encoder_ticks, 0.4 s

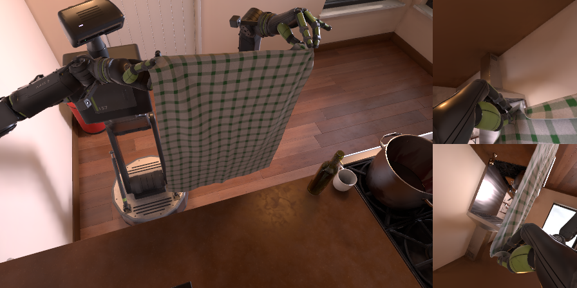R joints 118 14 -71 101 36 -36 -87, 422 168 1553, 47 49 74, 20 76 -62, 0, tips 14 39 125, 21 51 126, 4 49 126, -13 47 122, -27 48 109. L joints 82 76 -15 98 40 -57 44, 441 548 1556, 95 17 -25, -17 -39 -91, 0, tips 15 -36 125, 22 -51 126, 3 -52 126, -12 -47 122, -27 -90 109. Torso joints 471. Camera 929 140 1946, -55 20 -81, 30 95 3
3395,2211,1237,3202,2454,1635,1062,0,14,39,125,21,51,126,4,49,126,-13,47,122,-27,48,109,2979,2912,1878,3168,2509,1398,2550,0,15,-36,125,22,-51,126,3,-52,126,-12,-47,122,-27,-90,109,471

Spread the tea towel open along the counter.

3395,2211,1238,3203,2454,1635,1062,0,15,47,122,21,45,124,4,45,125,-13,47,122,-27,48,109,2979,2912,1878,3168,2509,1398,2550,0,16,-52,120,20,-42,122,4,-47,124,-12,-48,122,-28,-90,109,471
